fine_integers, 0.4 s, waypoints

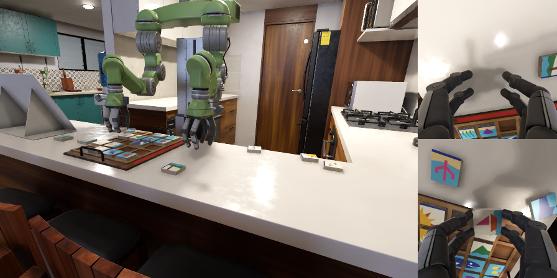R 436 -86 1011, 0 0 -100, -95 -32 0, 47, tips 18 -31 146, 18 32 146, -18 32 147, -18 -31 146. L 460 322 1011, 0 -1 -100, 98 -22 0, 53, tips 18 34 146, 18 -35 146, -18 -34 146, -18 34 147. Base. Camera 1120 675 1225, -87 -42 -26, -44 90 2
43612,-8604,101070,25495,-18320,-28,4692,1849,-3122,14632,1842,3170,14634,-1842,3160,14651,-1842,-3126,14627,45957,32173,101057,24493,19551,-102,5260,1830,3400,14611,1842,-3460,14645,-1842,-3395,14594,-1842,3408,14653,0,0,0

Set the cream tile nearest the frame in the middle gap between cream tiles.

45185,-5745,101112,19595,-24583,46,3195,1849,-2018,14381,1842,1540,14259,-1842,1515,14268,-1842,-1484,14244,45138,42602,101015,17803,25852,-27,5243,1830,3418,14613,1842,-3456,14645,-1842,-3404,14587,-1842,3406,14647,7,11,1
